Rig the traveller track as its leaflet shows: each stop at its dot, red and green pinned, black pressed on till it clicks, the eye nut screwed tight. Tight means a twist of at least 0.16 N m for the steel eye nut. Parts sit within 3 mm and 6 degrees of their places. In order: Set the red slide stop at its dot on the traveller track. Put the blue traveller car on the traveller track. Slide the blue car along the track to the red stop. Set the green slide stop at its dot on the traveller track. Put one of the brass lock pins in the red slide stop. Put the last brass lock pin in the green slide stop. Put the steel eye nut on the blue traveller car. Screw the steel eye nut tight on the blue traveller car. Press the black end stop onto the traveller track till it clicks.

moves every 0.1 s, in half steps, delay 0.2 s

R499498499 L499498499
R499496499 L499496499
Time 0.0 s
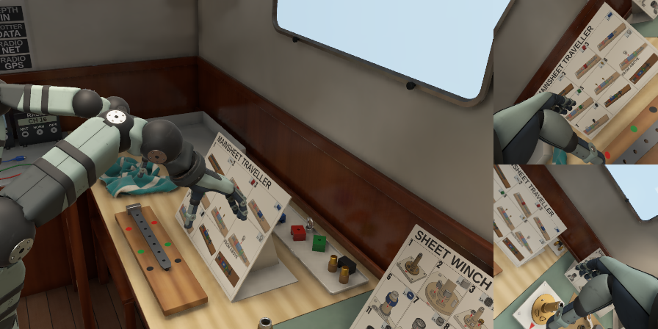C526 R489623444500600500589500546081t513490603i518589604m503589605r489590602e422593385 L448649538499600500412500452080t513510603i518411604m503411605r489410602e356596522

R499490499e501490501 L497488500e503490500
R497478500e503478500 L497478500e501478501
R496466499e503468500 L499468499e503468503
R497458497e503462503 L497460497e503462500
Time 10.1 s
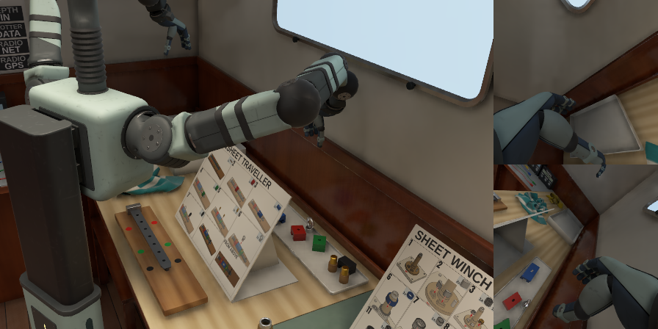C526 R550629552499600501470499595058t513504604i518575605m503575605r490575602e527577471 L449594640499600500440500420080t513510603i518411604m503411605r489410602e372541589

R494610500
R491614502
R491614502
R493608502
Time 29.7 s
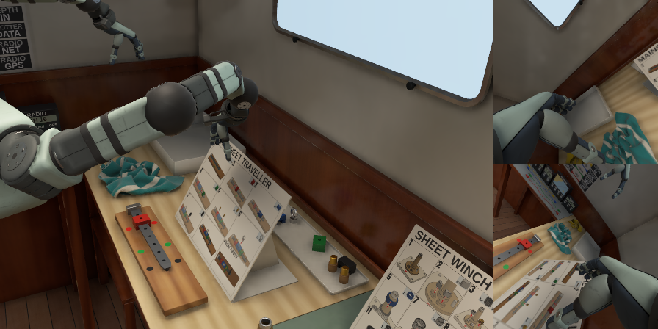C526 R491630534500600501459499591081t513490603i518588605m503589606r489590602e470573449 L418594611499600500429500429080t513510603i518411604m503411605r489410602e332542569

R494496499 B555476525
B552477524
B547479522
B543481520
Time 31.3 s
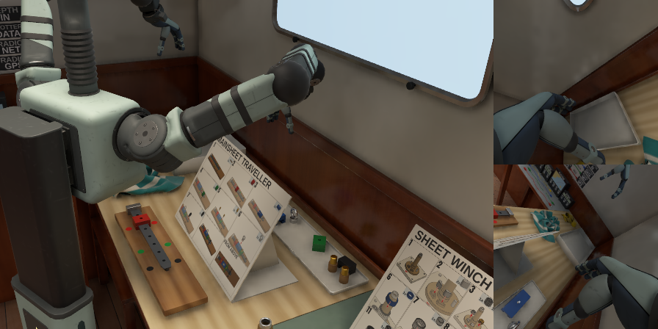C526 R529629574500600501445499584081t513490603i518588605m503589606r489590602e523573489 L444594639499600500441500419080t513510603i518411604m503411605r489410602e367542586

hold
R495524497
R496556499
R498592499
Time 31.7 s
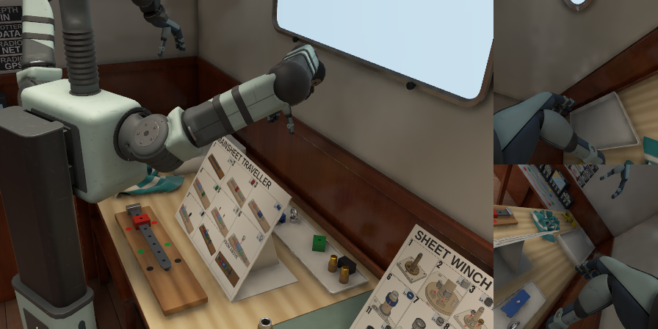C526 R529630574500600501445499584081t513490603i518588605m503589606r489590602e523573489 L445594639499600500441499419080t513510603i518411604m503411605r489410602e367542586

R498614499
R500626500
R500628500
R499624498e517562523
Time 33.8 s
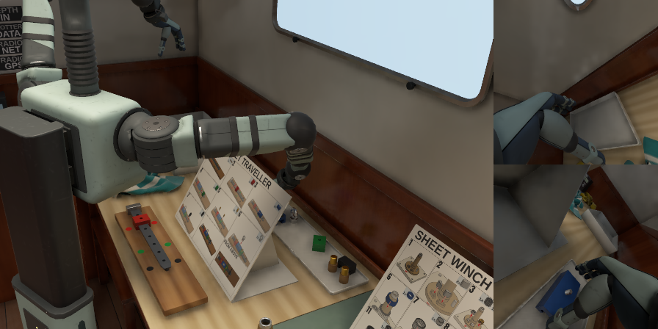C526 R525698574500600500446500584081t513490603i518588605m503589606r489590602e531604501 L445594639499600500441499419080t513510603i518411604m503411605r489410602e368542586

hold
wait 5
R500498500
R502502501
R502504501
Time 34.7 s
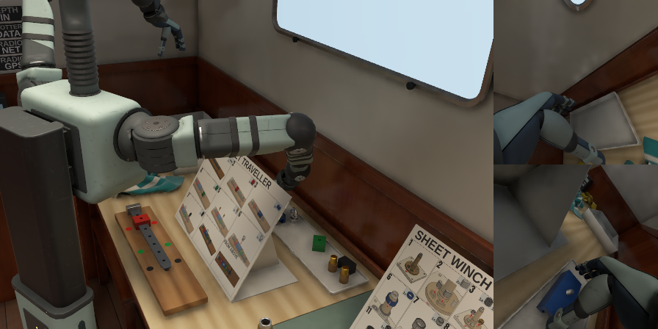C526 R525698574500600500446500584081t513490603i518588605m503589606r489590602e531605501 L445594639499600500441499419080t513510603i518411604m503411605r489410602e368542586

R498506499
R498508499
R498508499
R498508499
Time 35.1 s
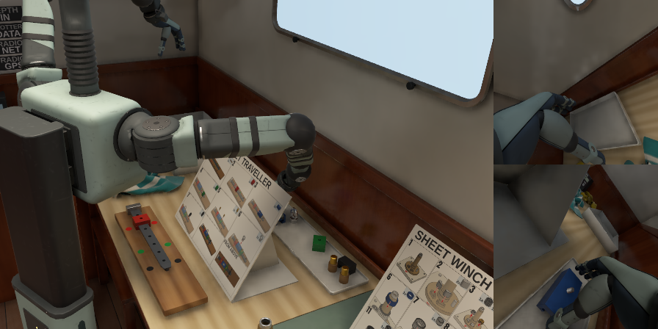C526 R526699574500600500446500584081t513490603i518588605m503589606r489590602e531606502 L445594639499600500441499419080t513510603i518411604m503411605r489410602e368542586

R499506498
R499506498
R496506499
R496506499
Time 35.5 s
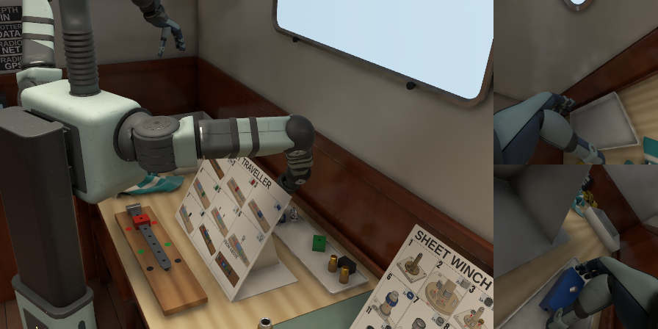C526 R526701574500600500446500584081t513490603i518588605m503589606r489590602e530607503 L445594639499600500441499419080t513510603i518411604m503411605r489410602e368542586

hold
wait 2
Rt500508501i500497501m500497500r500496500
R498500499t500509502i500493501m500493500r500493500
Rt500508501i500490501m500490500r500490500
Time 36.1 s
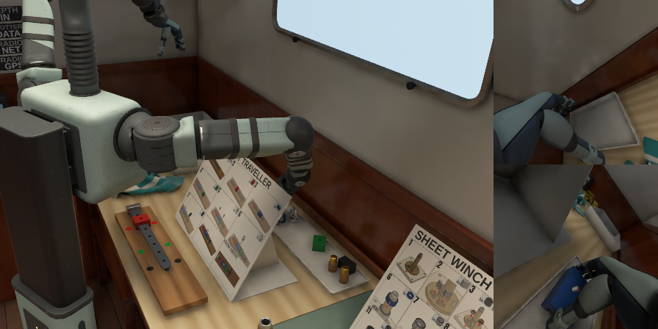C526 R526702574500600500446500584081t513490603i518588605m503589606r489590602e530608503 L445594639499600500441499419080t513510603i518411604m503411605r489410602e368542586

R498500499t500503501i500496501m500501500r500496500
Rt500519502i500495501m500500501
R498500499t501536499i500488502m500496500r500499500
Rt502547495i499479502m500489500r500494501
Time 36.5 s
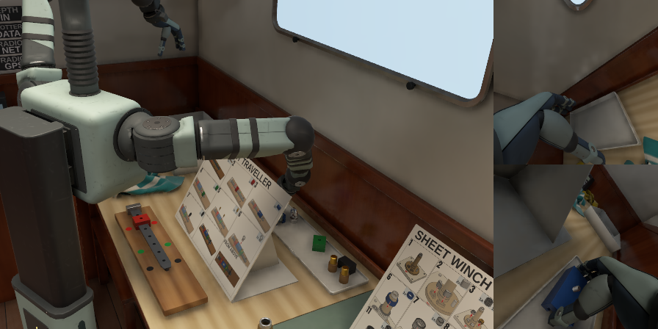C526 R526702574500600500446500584076t513494604i518582606m504584606r489582602e530608503 L445594639499600500441500419080t513510603i518411604m503411605r489410602e368542586

R498496499t502542495i499476503r501491501
R496478499t503542493i499474502m500488500
R498456499
R503424503t502542493m500489500
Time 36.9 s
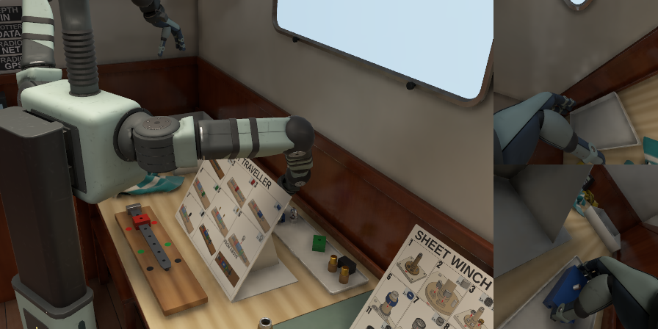C526 R526702574500600500446500584072t513500605i517585606m503583606r489583602e530608503 L445594639499600500441499419080t513510603i518411604m503411605r489410602e368542586

R507400506e499450479
R507384506e497450479
R505382503e495448480
R503378503
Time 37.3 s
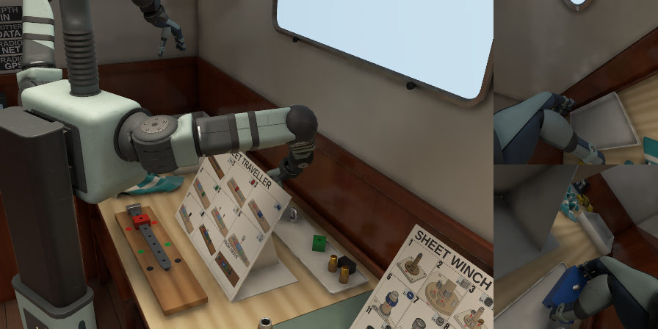C526 R527685575500600500446500584071t514499605i517583606m503582606r489582602e531599499 L445594639499600500441499419080t513510603i518411604m503411605r489410602e368542586

R499378502
R498378499
R498382499
R498380499t500543493
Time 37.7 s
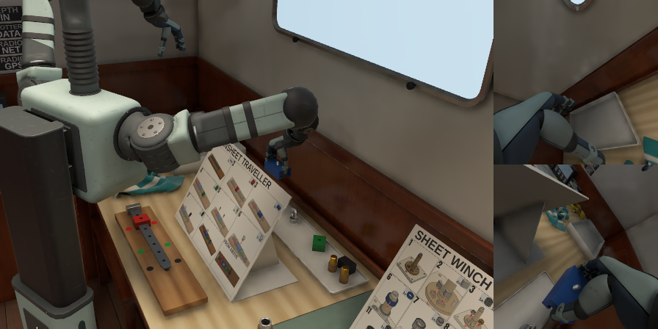C526 R528663576500600501446500584071t514499605i517583606m503582606r489582602e529587494 L445594639499600500441499419080t513510603i518411604m503411605r489410602e367541586

R497384497
R497404497
R496430499
R496464499
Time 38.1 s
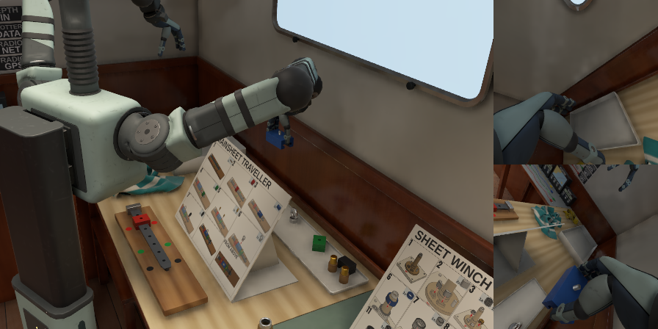C526 R528636575500600501446500584071t513500605i517583606m503582606r489582602e525576491 L445594639499600500441499419080t513510603i518411604m503411605r489410602e367542586

hold
hold
hold
hold
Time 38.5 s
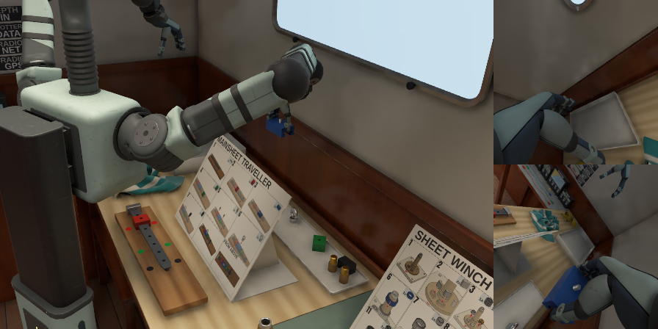C526 R528629575500600500446500584071t513500605i517583606m503582606r489582602e523572490 L445594639499600500441499419080t513510603i518411604m503411605r489410602e368542586

hold
Rt499542494i500476502m501489500r500492501
hold
R496498499
hold
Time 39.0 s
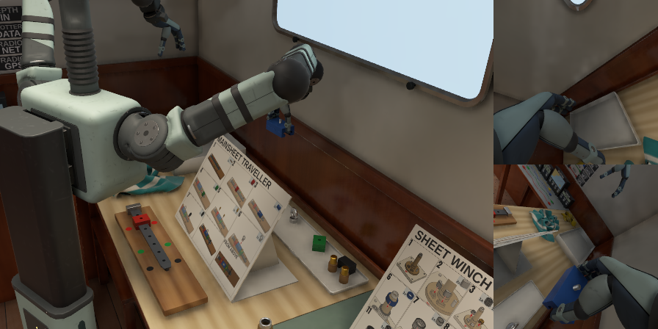C526 R528630575500600500446500584071t513499605i517583606m503582606r489582602e523572490 L445594639499600500441499419080t513510603i518411604m503411605r489410602e367542586

hold
hold
B498501499
Rt502542494 B491504496
B481509491
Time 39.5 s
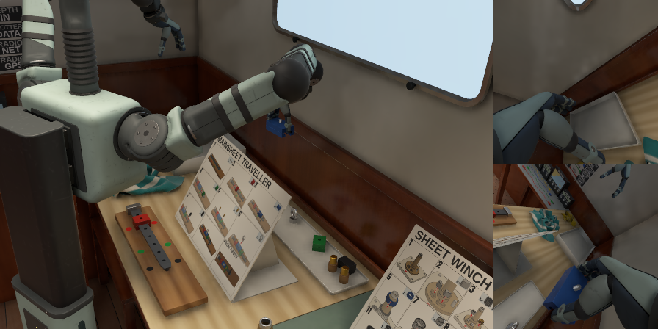C526 R528630575500600500446500584071t512500605i518583606m504583606r489583602e523572490 L445594639499600500441499419080t513510603i518411604m503411605r489410602e367542586

B471514486
B462519481
B454523477
B448526475
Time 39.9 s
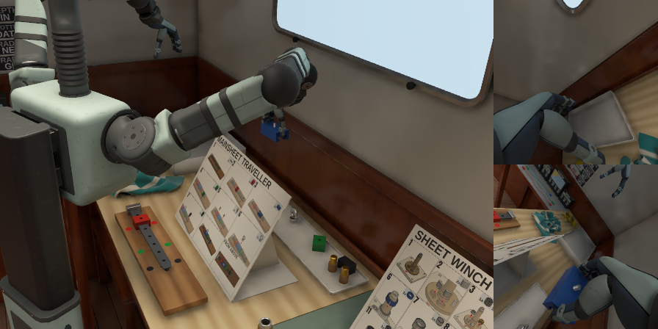C526 R524630569500600500448500585071t512500605i518583606m504583606r489583602e516572483 L442595635499600500439499421080t513510603i518411604m503411605r489410602e362541583

B443528472
B440530471
B439531470
B439531470
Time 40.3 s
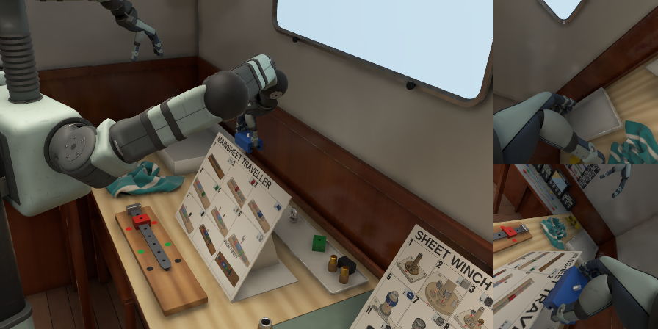C526 R503630547500600500455500590071t512500605i518583606m504583606r489583602e492572465 L427594619499600500432499426080t513510603i518411604m503411605r489410602e346541576

B441530471
B445528473
B450525475
Rt503542494m500489500r500492501 B457521478
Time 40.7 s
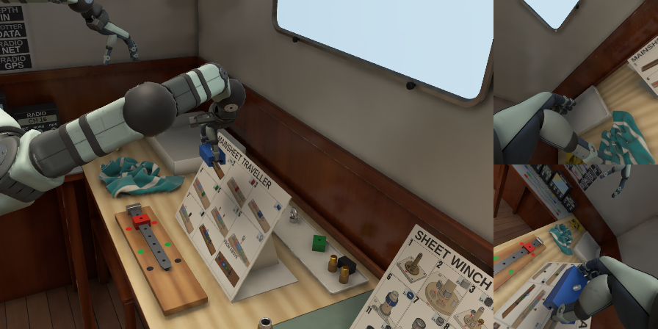C526 R479630525500600500463500593071t512500605i518583606m504583606r489583602e462572445 L410594604499600500426500432080t513510603i518411604m503411605r489410602e327542568

B464518482
B474513487
B483508492
hold
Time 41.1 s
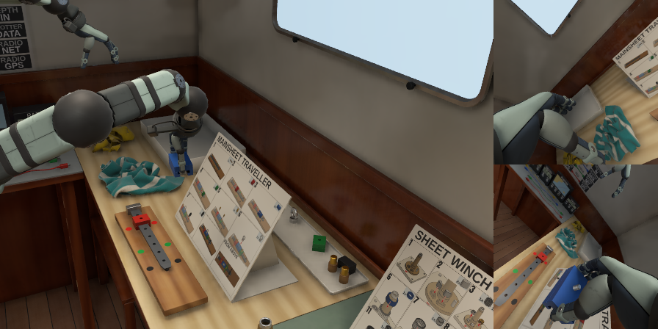C526 R463629513500600500469500595071t513499605i518583606m503582606r489582602e439572433 L399594595499600500422500437080t513510603i518411604m503411605r489410602e313542564

hold
hold
hold
hold
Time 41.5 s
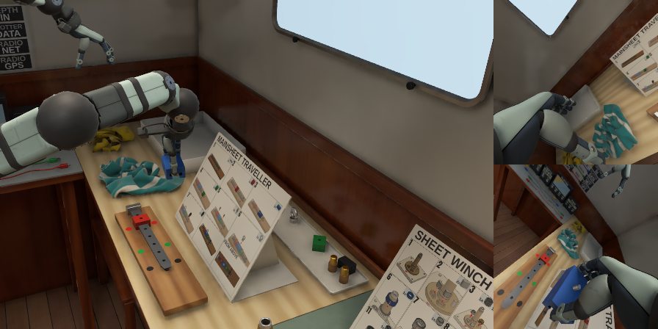C526 R461630511500600500470500595071t513499605i517583606m503582606r489582602e434572430 L397594594499600500422499438080t513510603i518411604m503411605r489410602e309542563

hold
hold
hold
hold
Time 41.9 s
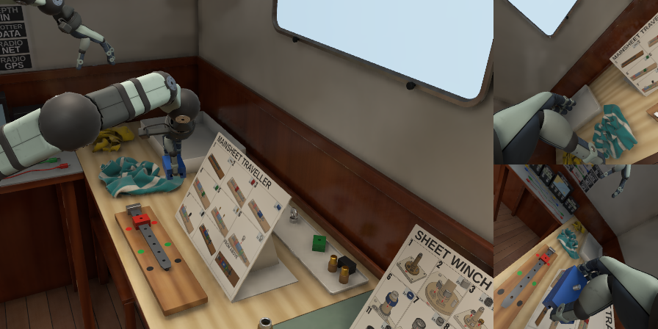C526 R460630510500600500470500595071t513499605i517583606m503582606r489582602e434572430 L397594594499600500422500438080t513510603i518411604m503411605r489410602e309541563

R500520490500498500500
R498544476500496500500
R496574460500492500500
R496594450500490500500
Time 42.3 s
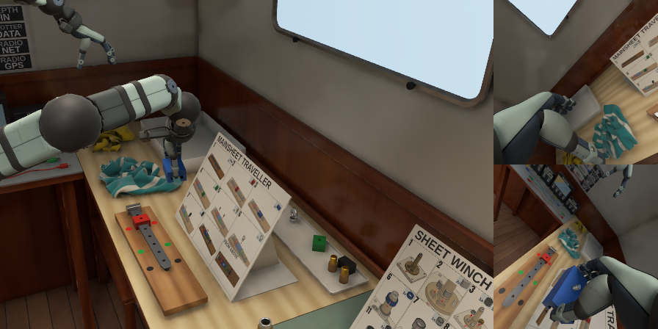C526 R461633509500600500469500595071t513499605i517583606m503582606r489582602e434573429 L397594594499600500422499438080t513510603i518411604m503411605r489410602e309542563

R498606446500490500500 L496498498
R502612446500490500500
R502606450500488500500t500542494
R500602452500490500500e512546492
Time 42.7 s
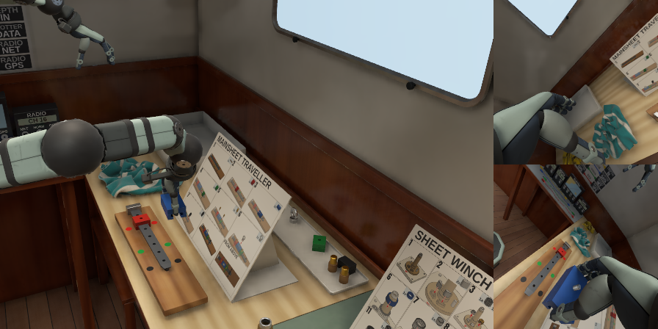C526 R461653499500600500463500593071t513499605i517583606m503582606r489582602e436581424 L397594594499600500422500438080t513510603i518411604m503411605r489410602e309542563

R498596460500492500500e512546496
R498592466500494498500e512542506
R500586476500494498500e514542516
R498576486
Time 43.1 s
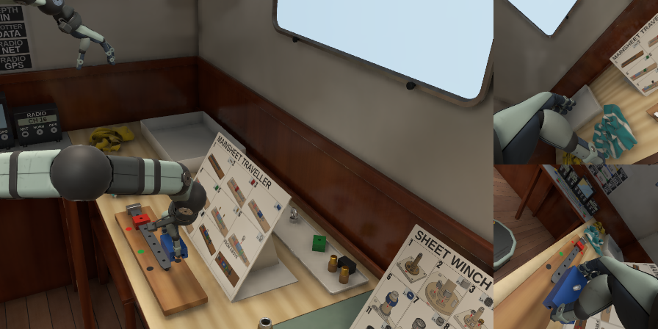C526 R462676490499600500456500590071t513499605i517583606m503582606r489582602e438590421 L397594594499600500422499438080t513510603i518411604m503411605r489410602e309542563

R498566492
R498552496
R498526498
R496506500
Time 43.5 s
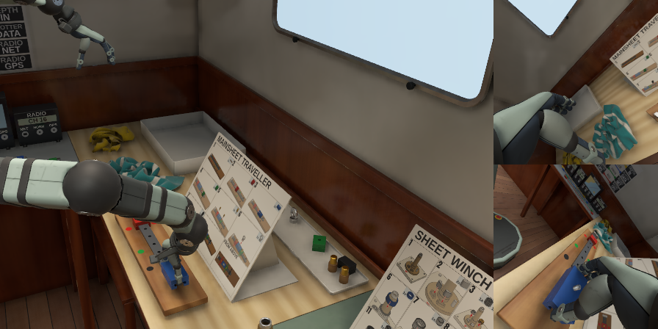C526 R462690487500600500454500589071t513499605i517583606m503582606r489582602e441598424 L397594594499600500422499438080t513510603i518411604m503411605r489410602e309541563

hold
hold
hold
R498496500
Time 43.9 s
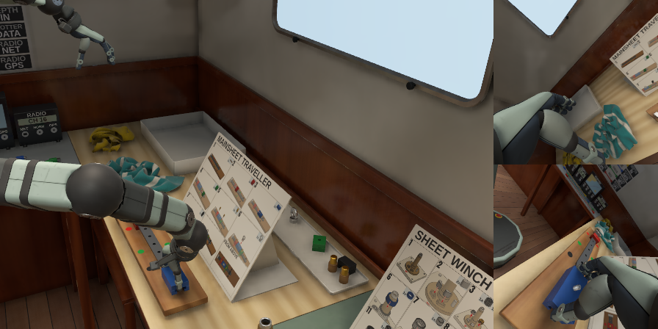C526 R462694487500600500454500589071t513499605i517583606m503582606r489582602e441600425 L397594594499600500422499438080t513510603i518411604m503411605r489410602e309541563

R500496500
R500494500
hold
hold
hold
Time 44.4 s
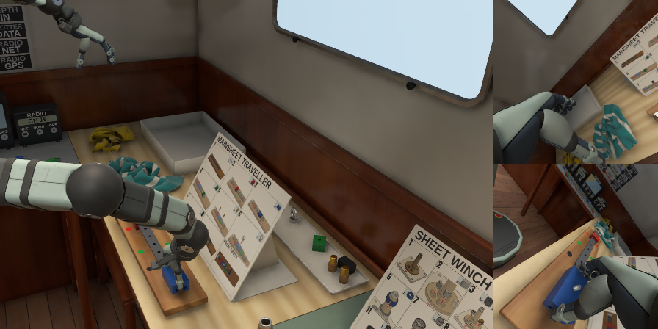C526 R462694487500600500454500589071t513499605i517583606m503582606r489582602e441600425 L397594594499600500422499438080t513510603i518411604m503411605r489410602e309541563

R498500500
R500504500
R502508500500498500500
R500506500
R498504500
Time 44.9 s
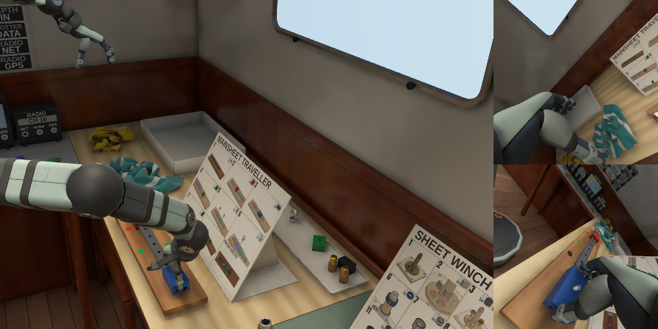C526 R463694486500600500454500589071t513499605i517583606m503582606r489582602e441601426 L397594594499600500422499438080t513510603i518411604m503411605r489410602e309541563

R496502500
R496502500
R498502500
R498496500
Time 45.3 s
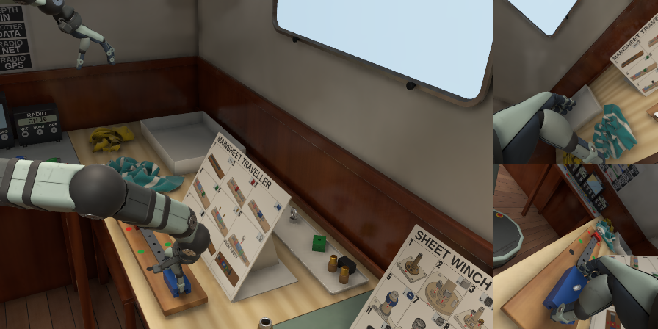C526 R463696486500600500454500589071t513499605i517583606m503582606r489582602e442602427 L397594594499600500422499438080t513510603i518411604m503411605r489410602e309541563

hold
hold
R496498500
hold
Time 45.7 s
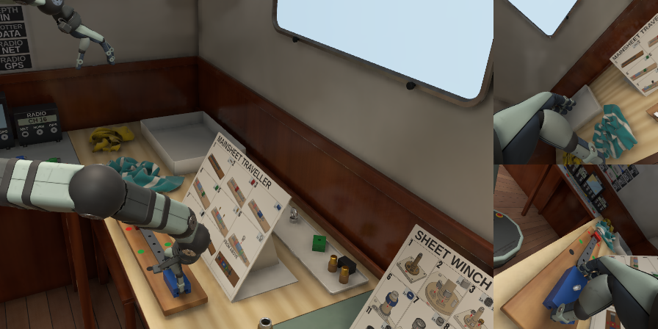C526 R463696486500600500454500589071t513499605i517583606m503582606r489582602e442602427 L397594594499600500422500438080t513510603i518411604m503411605r489410602e309541563

hold
Rt500540495i500478502r501493501
Rt500519500i500489502m500495500r501496500
Rt500499500i500499500m500500501r499500500
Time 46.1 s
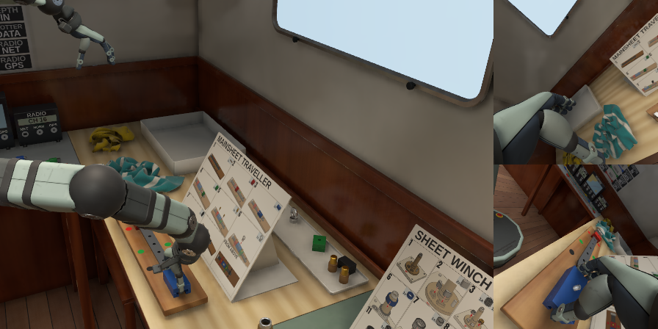C526 R463696486500600500454500589071t513499605i517583606m503582606r489582602e442602427 L397594594499600500422499438080t513510603i518411604m503411605r489410602e309541563

R498496498i500501500m500501500r500501500
R498492498m500501500
R498480498500502500500t500501501i500501500m500501500r500501500
R496470500500506500500t500500501m500502500r500502500
R498472500500520500500t500497500i500501500m500504500r500505500
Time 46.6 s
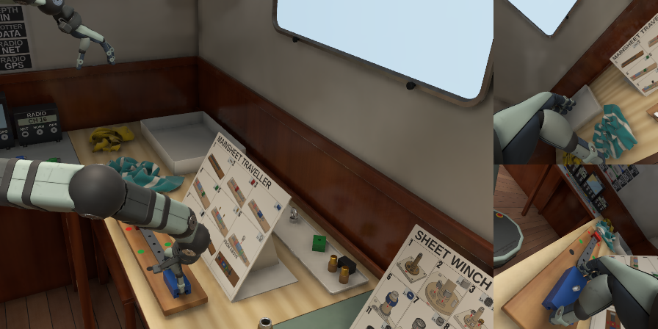C526 R463696486500600500454500589076t513496604i518585606m503584606r489583602e442601427 L397594594499600500422499438080t513510603i518411604m503411605r489410602e309541563

R498482500500536500500t500495499i500502500r500505500
R498492500500552500500t500495498i500503499m500503499r500504500
R498496502500564500500t500496499m500502499
R498498502500570500500t500497499
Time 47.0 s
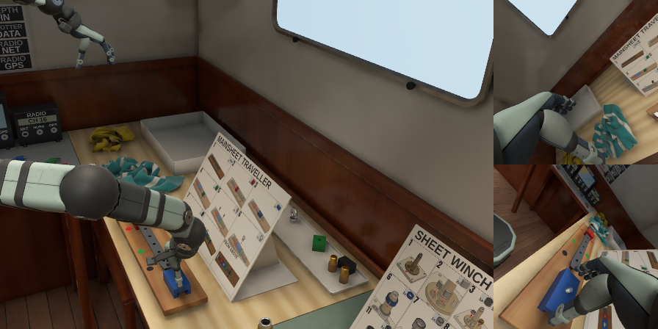C526 R463691486500600500467500594080t513494605i518586605m503587606r489588602e440599421 L397594594499600500422499438080t513510603i518411604m503411605r489410602e309541563

R498498502500570498500i500501500
R498498502500570498500
R498498502500572500500
R498498500500572500500e500508498
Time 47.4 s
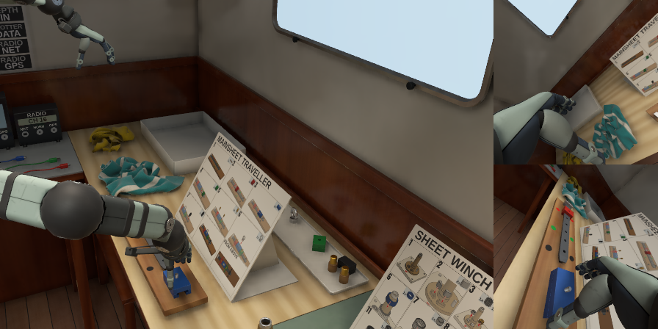C526 R463691487500600500515500599081t512490603i518589604m503589605r489590602e436602412 L397594594499600500422500438080t513510603i518411604m503411605r489410602e309541563

R498498500500570500500
R500498502500570498500
R500500504500566498500
R498506502500552498500
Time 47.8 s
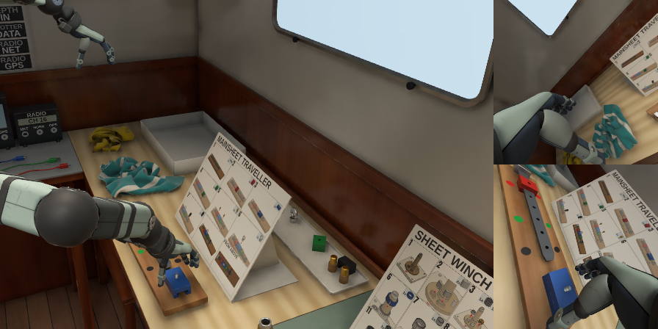C526 R463691487499600500563500578081t512490603i518588605m503589605r489590602e435603410 L397594594499600500422500438080t513510603i518411604m503411605r489410602e309541563

R498516500500536500500
R496526498500518500500
R498530496498506500500
R498522496
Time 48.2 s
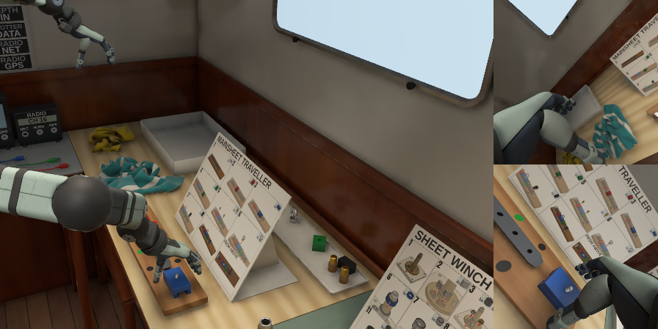C526 R463693488500600500587500548081t512490603i518588605m503589605r489590602e439602419 L397594594499600500422499438080t513510603i518411604m503411605r489410602e309541563

R498508500500500500500
R498502500
hold
hold
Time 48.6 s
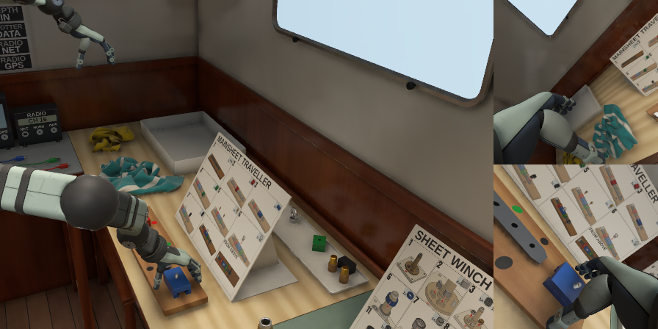C526 R463697487500600500589500546081t512490603i518588605m503589605r489590602e440603421 L397594594499600500422499438080t513510603i518411604m503411605r489410602e309541563

hold
Rt500508501i500497501m500497500r501497500
Rt500511501i500493501m500493500r501493500
Rt500513501i500490501m500490500r500490500
Rt500512500i500491500m500489500r500489500
Rt500512500m500489500r500489500
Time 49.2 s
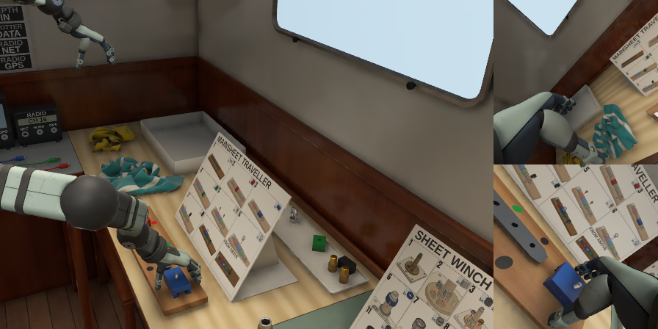C526 R463698487500600500589500546081t513493604i518586605m503588605r489588603e440603421 L397594594499600500422499438080t513510603i518411604m503411605r489410602e309541563

Rt500512500i500495499m500489500r500489500
Rt500507500i500493499m500489500r500489500
Rt500506500i500490500m500489500r500489500
Ri500490500m500495500r500495500
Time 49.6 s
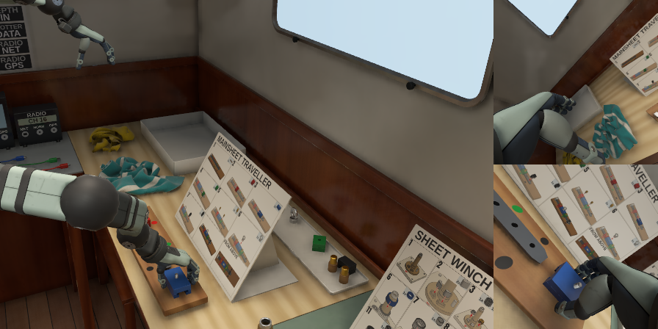C526 R463698487500600500589500546051t513510604i517575606m503573605r490573603e440603421 L397594594499600500422499438080t513510603i518411604m503411605r489410602e309541563

R498498500t500507499i500497500m500499499r500499499
Rt501524494i500491498m500496498r500497499
R498498502t503537487i500484496m500491497r500495499
Rt504539485i500480495m500488497
